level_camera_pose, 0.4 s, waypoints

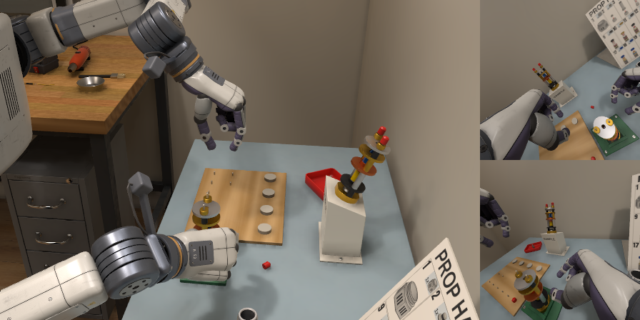R -41 540 672, 0 61 79, 100 -6 5, 12, tips 15 28 125, 15 66 125, 7 43 74, -10 40 66, -21 39 59. L -28 429 808, 2 100 0, -99 2 11, 13, tips 15 -27 124, 15 -66 125, 6 -44 74, -10 -41 66, -22 -39 59. Base. Camera 1475, 0 50 87, 100 -1 0
R490635418500561579600494505012t500500500i500500500m500500500r500500500l500500500 L493607452502600500401502511013t500500500i500500500m500500500r500500500l500500500 B500500500

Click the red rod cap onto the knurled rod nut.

R485639419513540591599491489012 L493607452502600500401502511012t501499500m500501500
